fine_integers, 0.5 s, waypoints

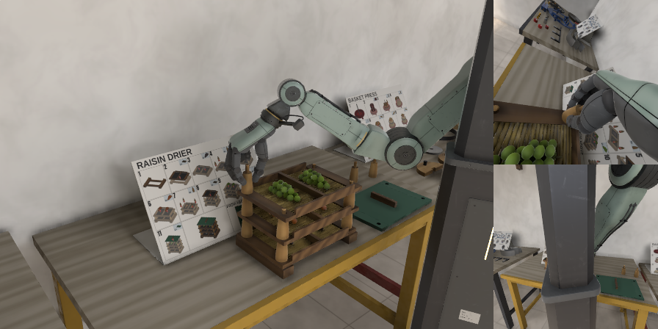R -194 617 232, 0 0 -100, -62 78 0, 19, tips 19 35 148, 31 70 149, 8 75 150, -14 51 67. Base. Camera -1239 168 782, 84 36 -41, 40 -92 1
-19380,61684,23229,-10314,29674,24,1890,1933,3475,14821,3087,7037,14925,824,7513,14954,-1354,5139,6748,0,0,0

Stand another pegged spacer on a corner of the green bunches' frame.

-19368,61664,23045,-10309,29677,-19,2272,1944,3258,14826,3100,7247,14937,836,7728,14960,-1350,5109,6743,-8,0,8
